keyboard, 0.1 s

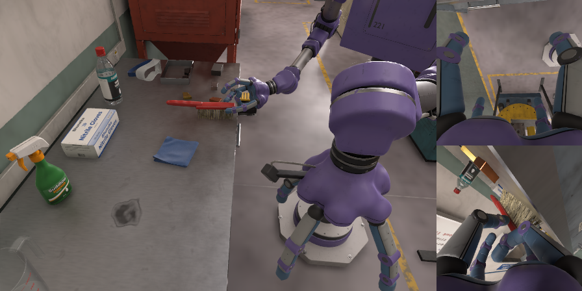R 44 649 982, -93 20 -30, 31 0 -95, 42, tips 0 -13 174, -26 0 113, 1 48 189, -60 0 179. L 199 450 263, 7 100 -5, -58 8 81, 195, tips 0 110 179, 110 0 179, 0 -110 179, -110 0 179. Camera 702, 1 67 74, 100 -1 0

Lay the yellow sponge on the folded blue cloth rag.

R> z17 thumb 0 -6 1 middle 0 3 -1
